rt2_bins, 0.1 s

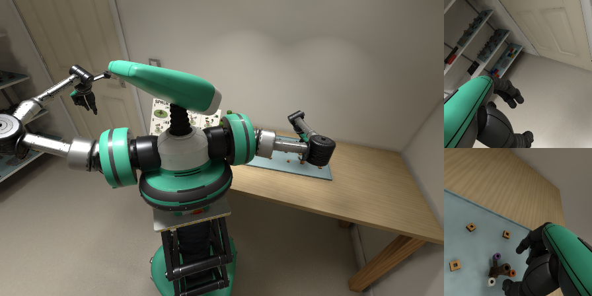R 174 -682 96, 0 0 -100, -70 -71 0, 29, tips 15 16 124, 15 77 126, 6 43 74, -10 40 66, -21 39 60. L 475 368 331, 0 0 -100, -85 -53 0, 45, tips 15 -16 124, 24 -76 125, 6 -77 125, -10 -40 66, -21 -39 59. Base. Camera -538 44 835, 74 -24 -63, -28 -96 3

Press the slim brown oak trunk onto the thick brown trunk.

0 128 128 128 128 128 128 176 128 128 128 128 128 128 128 128 128 128 128 128 128 128 128 128 128 128 128 128 128 134 128 128 128 128 128 128 128 128 128 128 128 128 128 128 128 128 128 128
